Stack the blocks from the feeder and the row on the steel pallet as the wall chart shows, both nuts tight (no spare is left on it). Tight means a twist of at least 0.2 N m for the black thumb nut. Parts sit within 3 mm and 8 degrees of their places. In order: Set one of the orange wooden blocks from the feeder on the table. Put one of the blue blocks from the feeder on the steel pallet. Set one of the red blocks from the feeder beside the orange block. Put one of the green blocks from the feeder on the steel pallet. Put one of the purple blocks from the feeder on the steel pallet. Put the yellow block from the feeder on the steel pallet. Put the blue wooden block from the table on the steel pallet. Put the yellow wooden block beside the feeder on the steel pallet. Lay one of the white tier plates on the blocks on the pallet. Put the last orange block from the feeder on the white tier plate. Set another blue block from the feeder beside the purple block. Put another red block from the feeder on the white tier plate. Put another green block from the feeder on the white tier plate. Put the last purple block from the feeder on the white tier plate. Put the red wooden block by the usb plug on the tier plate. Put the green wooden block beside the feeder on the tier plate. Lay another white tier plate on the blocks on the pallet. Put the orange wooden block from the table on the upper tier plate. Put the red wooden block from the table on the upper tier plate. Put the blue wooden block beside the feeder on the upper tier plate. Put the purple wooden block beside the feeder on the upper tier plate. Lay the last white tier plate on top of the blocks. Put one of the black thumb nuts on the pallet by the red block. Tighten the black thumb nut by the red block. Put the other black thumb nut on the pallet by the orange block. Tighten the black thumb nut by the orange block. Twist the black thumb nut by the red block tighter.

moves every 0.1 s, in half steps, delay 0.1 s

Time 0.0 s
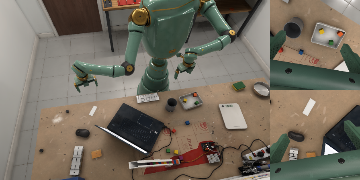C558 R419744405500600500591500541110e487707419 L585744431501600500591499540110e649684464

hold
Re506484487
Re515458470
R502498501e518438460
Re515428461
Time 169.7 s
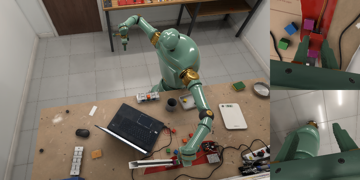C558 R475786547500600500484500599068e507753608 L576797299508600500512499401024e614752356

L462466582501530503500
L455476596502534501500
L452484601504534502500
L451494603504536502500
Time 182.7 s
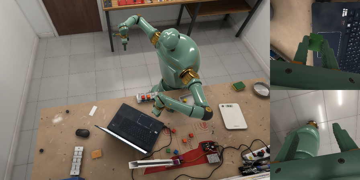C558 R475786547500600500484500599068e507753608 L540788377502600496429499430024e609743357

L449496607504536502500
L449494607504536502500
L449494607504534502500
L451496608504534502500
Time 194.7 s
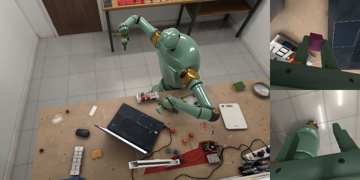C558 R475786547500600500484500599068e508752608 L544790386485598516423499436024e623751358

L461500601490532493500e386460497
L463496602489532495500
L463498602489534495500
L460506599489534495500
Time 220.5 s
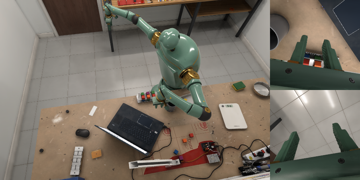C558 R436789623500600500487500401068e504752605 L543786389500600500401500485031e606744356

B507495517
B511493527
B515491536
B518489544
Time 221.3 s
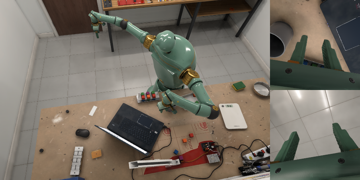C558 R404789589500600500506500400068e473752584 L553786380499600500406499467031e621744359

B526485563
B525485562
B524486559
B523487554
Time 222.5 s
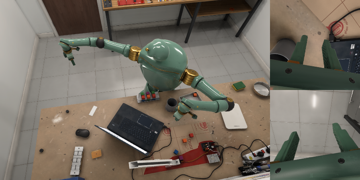C558 R360789505501600500543500410068e427752526 L577786366499600500425500434031e648744373

B509481543
B510479549
B509480545
B506485533
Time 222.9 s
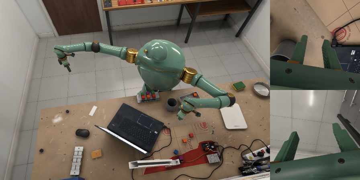C558 R353789482501600500552500415068e417752511 L583786368500600500433500426031e653744383

hold
B501498504
B501499502
B501498504
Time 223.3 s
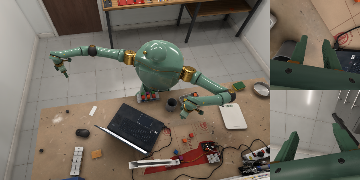C558 R350789470501600500557500418068e412752503 L587786370499600500437499422031e656744389

B501498506
B502497508
B502496509
B502495510
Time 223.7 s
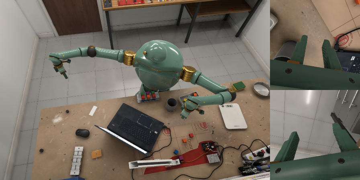C558 R350789466501600500559500419068e411752500 L588786370499600500439499421031e656744390

B502495512
B503494514
B503493515
B503493515
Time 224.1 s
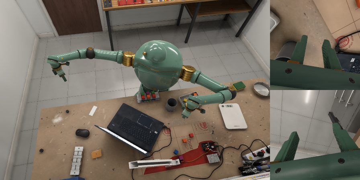C558 R348789459501600500561500421068e408752495 L590786371499600500441499419031e658744394

B503493516
B503493517
B504492518
B504492518
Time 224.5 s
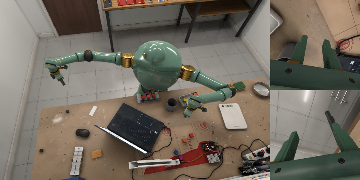C558 R347789449501600500565500424068e405752487 L593786373500600500445500416031e659744398

B504492518
B504492518
B503492518
B503492517
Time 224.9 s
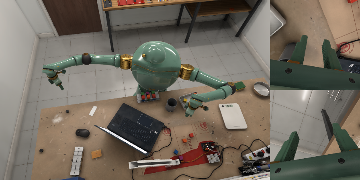C558 R346789437501600500569500428068e402752479 L595786375500600500450500413031e660744404

B503493516
B504493516
B503493516
B503494515
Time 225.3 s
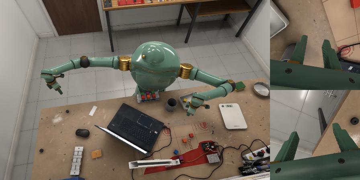C558 R346789427501600500573500431068e400752471 L598786376500600500454499411031e662744409

L501498503 B503494513
B502495511
B502495510
B502496509
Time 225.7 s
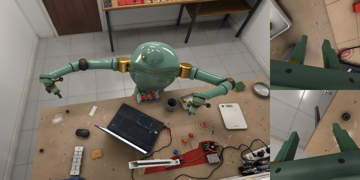C558 R346789418501600500575500434068e398752465 L600786378500600500458500409031e662744413

B502497508
B501498506
B500498504
hold
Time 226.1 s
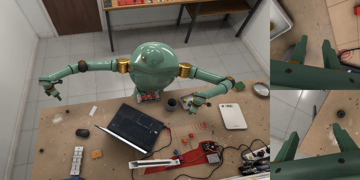C558 R347789413501600500577500436068e398752461 L601786379500600500460500408031e663744415

hold
B501500501
hold
B501499503
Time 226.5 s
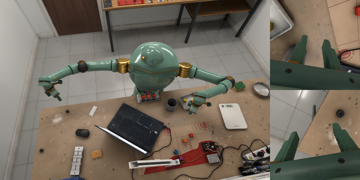C558 R347789412501600500577500436068e397752460 L602786379500600500460500408031e663744416

B500498504
B501497504
B501497505
B501498506
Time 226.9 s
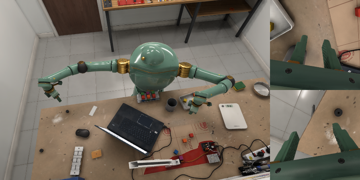C558 R347789410501600500578500437068e397752459 L602786380500600500461499408031e663744416

B501498507
B502497507
B502496508
B501496508
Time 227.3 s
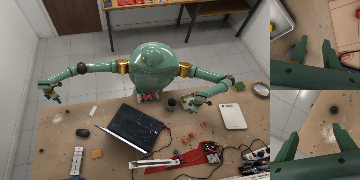C558 R347789406500600500579500439068e397752455 L603786380500600500463499407031e663744418

B501496508
B502496509
B502496509
B502496509
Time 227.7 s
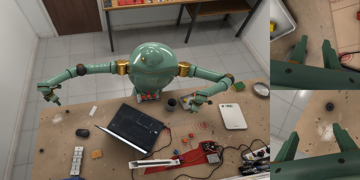C558 R348789401501600500580500440068e396752451 L604786382500600500465499406031e663744421

B502496509
B502496509
B502496508
B501497508
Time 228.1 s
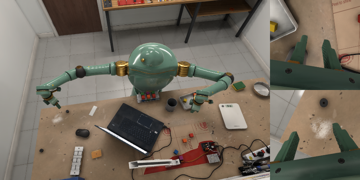C558 R348789395501600500582500443068e395752447 L605786383500600500468500405031e663744424

B501497507
B501497507
B502497507
B501497506
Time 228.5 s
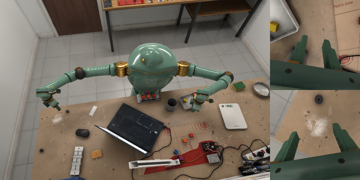C558 R349789391501600500583500444068e395752443 L606786384500600500470499405031e663744426

B501498505
B501498504
B501499503
hold
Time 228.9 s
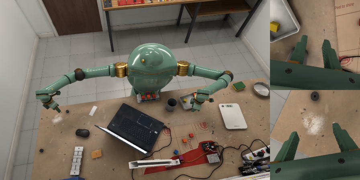C558 R350789387501600500584500446068e395752441 L607786384500600500471499404031e663744428

B500499501
B500498503
B499495511
B498489523
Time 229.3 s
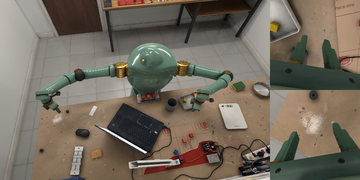C558 R350789386501600500584500446068e395752440 L607786385500600500472500404031e663744428

B498482537
B498476550
B497471560
B497467567
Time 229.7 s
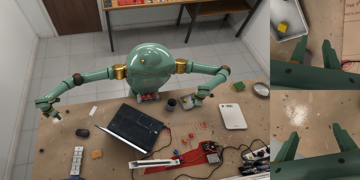C558 R355789368501600500589500455068e393752426 L611786394500600500482500402031e662744443

B497464574
B497464575
B497463575
B497465571
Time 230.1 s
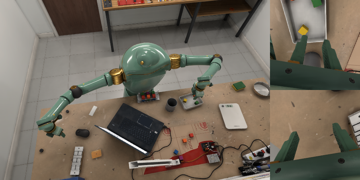C558 R370789334501600500597500475068e395752399 L614786413500600500503500400031e654744472

B497469565
B497473557
B498478544
B498484532
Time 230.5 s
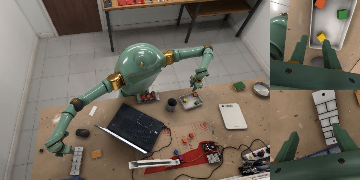C558 R389789307500600501600500494068e402752376 L615786431500600499522499402031e643744496

B499491517
hold
hold
hold
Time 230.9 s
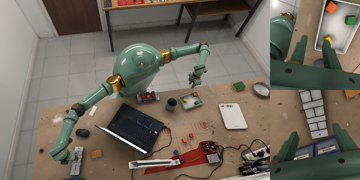C558 R396789299500600501600500500068e405752368 L614786436500600499528499404031e638744503

hold
R508516497500500500510
R516532495
R513536497
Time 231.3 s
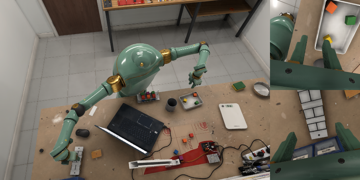C558 R397792298500600501600500500078e405752368 L614786436500600499528500404031e638744503

R504530500
R499516502
R499504502
hold
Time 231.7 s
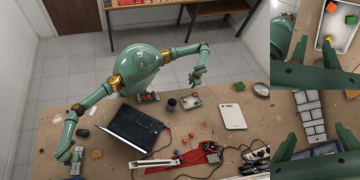C558 R398797298500600501600500500078e404754369 L614786436500600499528500404031e638744503

hold
hold
hold
R500500500
R501500498
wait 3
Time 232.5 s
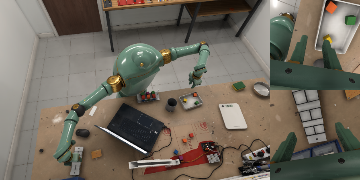C558 R399797298500600501600500500078e404754369 L614786436500600500528500404031e638744503

R495516506
R488536510
R487548509500502500500
R493550505
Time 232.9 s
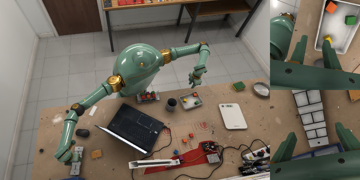C558 R397802299500600501600500500078e403755370 L614786436500600499528500404031e638744503

R496548503
R499546502
R499536502
R499526502
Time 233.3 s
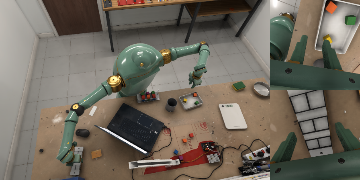C558 R396812299500600501600500499078e402756371 L614786436500600499528500404031e638744503

hold
R500502500
hold
R500498500500500500460
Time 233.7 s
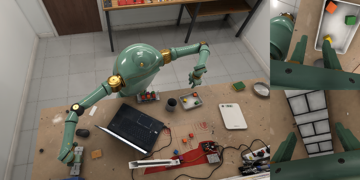C558 R396815299500600501600500499078e402757371 L614786436500600499528500404031e638744503

R500498500500500500460
R500500500498500499460
R499500502498500499490
R499486502500500500490
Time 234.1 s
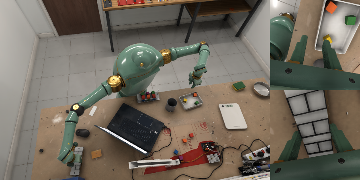C558 R396815299500600500600500499057e402757371 L614786436500600499528500404031e638744503

R500464500500500500490
R500448500
R499444502
R499456502
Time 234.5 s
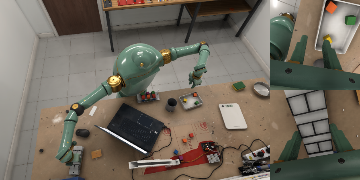C558 R396807299501600500600499499057e402756372 L614786436500600500528500404031e638744503

hold
hold
hold
R500498500
